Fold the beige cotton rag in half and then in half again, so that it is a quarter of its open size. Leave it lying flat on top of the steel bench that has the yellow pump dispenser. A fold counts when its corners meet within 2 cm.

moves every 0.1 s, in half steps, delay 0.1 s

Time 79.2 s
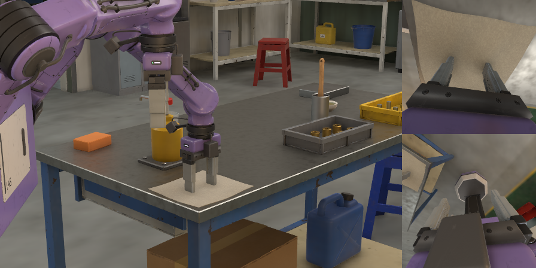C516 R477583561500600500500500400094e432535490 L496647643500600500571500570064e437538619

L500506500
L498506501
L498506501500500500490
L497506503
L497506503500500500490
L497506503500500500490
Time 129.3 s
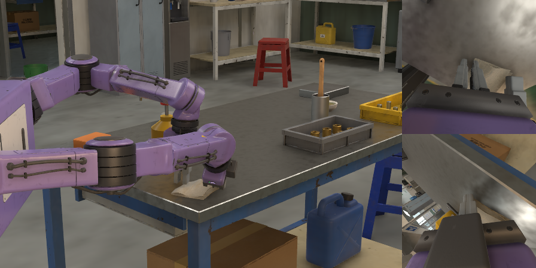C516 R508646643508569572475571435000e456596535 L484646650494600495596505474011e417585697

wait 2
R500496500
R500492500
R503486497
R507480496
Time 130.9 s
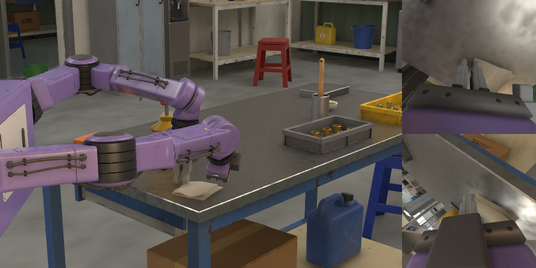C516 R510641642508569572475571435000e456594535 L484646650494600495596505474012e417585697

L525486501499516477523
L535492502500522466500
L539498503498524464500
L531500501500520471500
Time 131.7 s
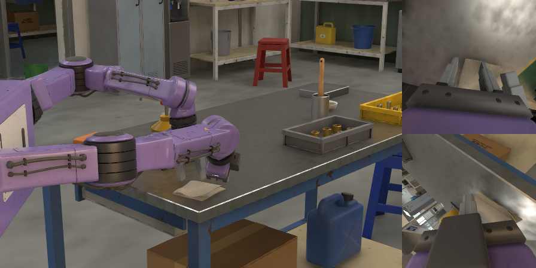C516 R510641642508569572475571435000e456594535 L491644650514599494591485461046e413586699

hold
R508510486499508498500 L507500496498510499500
R516518474499516496500 L515500492498520499500
R517524472499516496500 L517506492500522500500
R510522480501512498500 L512510493
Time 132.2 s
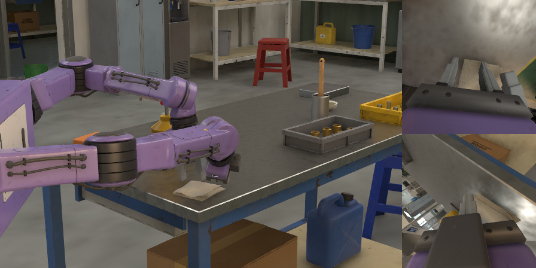C516 R511642641510569571474571435000e457594533 L492644650515599493589484457046e413586699

R505518491 L507514498
R501514498 L502514501
R500510500
R500508500
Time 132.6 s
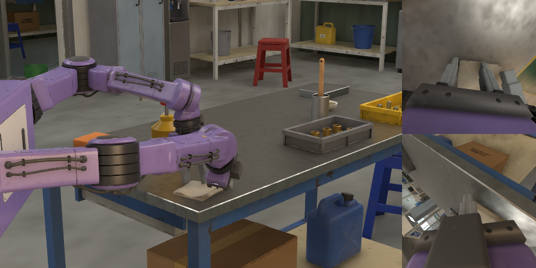C516 R512645638515569571471572437000e458594530 L493646650514599493586484451046e415586698

R499506502
hold
R498502506
R498500506
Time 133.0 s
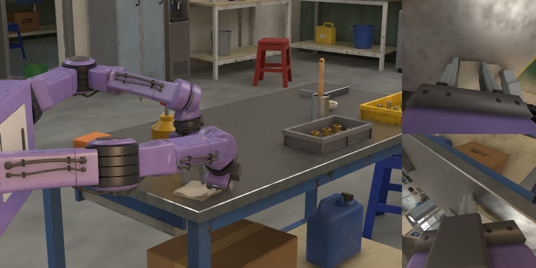C516 R512646638515569571471572437000e458595531 L493646650514599493586484451045e415586698

R498502506
R496502507
R496502507
R496500507
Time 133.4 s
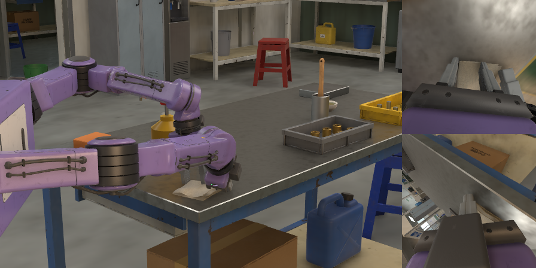C516 R512646639515569571471572437000e457595531 L493646650514599493586484451045e415586698

R498500508
R498500506
hold
R499502504
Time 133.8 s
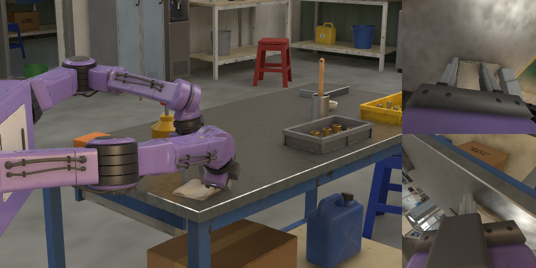C516 R511646640515569571471572437000e457595532 L493646650514599493586485451045e415586698

hold
hold
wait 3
R502496499
R503488497
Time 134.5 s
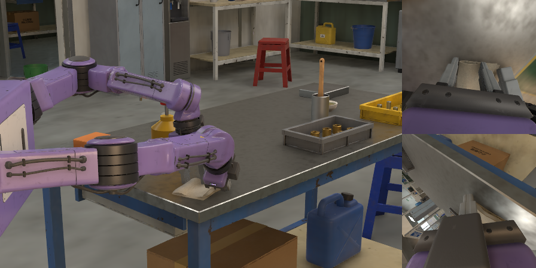C516 R511646640515569571471572437000e457595532 L493646650514599493586484451045e415586698

R501478490
R494470484
R483466474499502498500
R468466468498504493500
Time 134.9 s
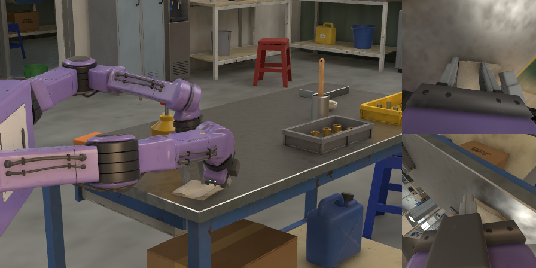C516 R510643639515569571471572437000e458593531 L493646650514599493586484451045e415586698

R452472459497506491500
R438480455495508488500
R435488453495510488500e495400446
R440492457497508491500e487402465
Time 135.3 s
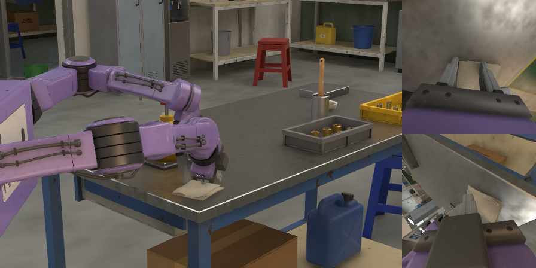C516 R504638633521569569472572436000e460584521 L493646650514599493586485451045e415586698

R457496469498506493500e487428480
hold
R490502493498502499500
hold
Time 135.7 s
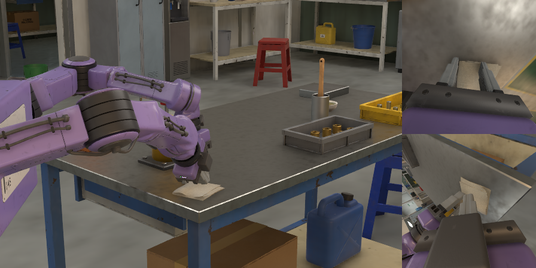C516 R497637628526569568473572436000e458571517 L493646650514599493586484451045e415586698

hold
R500500500
R501498498 L500504500
R504484487498500501500 L498498499
